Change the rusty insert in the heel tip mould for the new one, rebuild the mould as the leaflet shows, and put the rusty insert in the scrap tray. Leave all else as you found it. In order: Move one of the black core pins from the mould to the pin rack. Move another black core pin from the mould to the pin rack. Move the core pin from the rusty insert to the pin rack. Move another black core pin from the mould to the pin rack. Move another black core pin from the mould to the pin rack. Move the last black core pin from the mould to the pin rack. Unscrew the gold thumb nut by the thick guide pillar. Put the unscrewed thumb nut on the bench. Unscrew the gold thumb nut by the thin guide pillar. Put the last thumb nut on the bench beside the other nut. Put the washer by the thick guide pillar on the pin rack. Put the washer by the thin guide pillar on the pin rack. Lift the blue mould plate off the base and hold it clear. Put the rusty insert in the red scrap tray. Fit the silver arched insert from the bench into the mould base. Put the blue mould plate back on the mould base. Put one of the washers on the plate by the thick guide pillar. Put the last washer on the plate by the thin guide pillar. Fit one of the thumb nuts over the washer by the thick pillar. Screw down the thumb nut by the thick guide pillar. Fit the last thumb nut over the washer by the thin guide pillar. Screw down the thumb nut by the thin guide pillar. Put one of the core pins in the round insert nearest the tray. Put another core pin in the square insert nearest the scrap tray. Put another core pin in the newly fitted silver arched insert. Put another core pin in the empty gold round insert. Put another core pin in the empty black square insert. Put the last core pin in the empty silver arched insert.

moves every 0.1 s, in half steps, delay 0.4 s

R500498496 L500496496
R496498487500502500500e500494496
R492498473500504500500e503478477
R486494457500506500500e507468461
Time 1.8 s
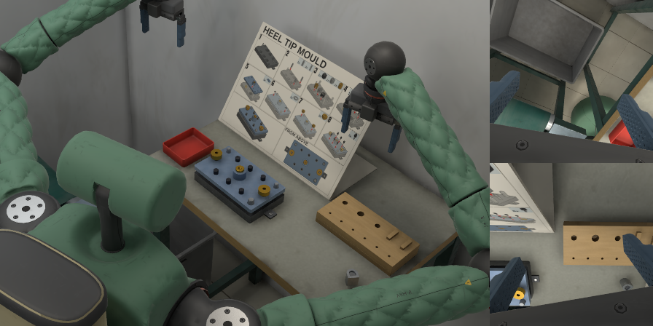C541 R586767578501600501584500446110e636764475 L458771686500600499584500445110e357769632

R484492444502506501500e507464452
R481494436502508501500e507460443
R481500433500508500500e504456437
R480498431500508500500e500454435
R475498426499510502500e500474439
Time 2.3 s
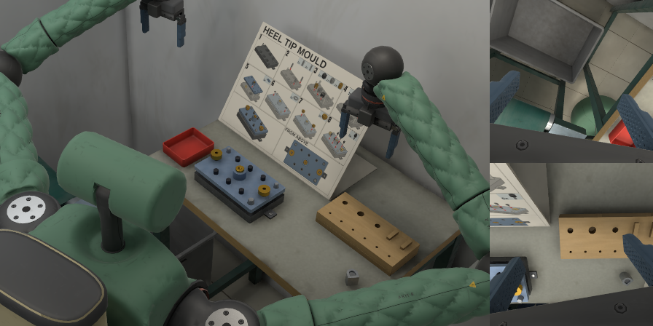C541 R584766572501600501582500443110e637759469 L458771686500600499584500445110e357769632

R474494424499512502500
R474496425499510502500 L501496498
R473496427500510500500e504504457
R473500427500510500500
R474500432500508500500
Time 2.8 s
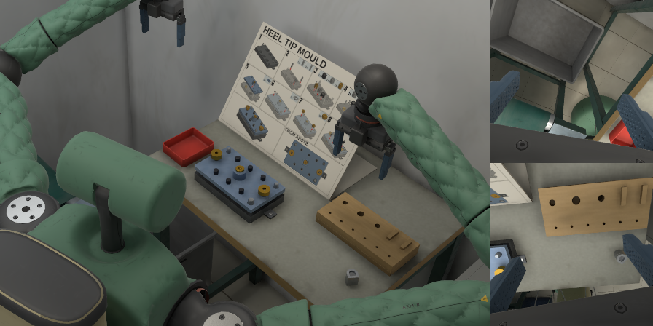C541 R577766552501600501576500436110e638748448 L458771685500600499584500445110e357769632

R478500439499508502500
R482498448499508502500e501502469
R485498456499506502500
R489498469500504500500
hold
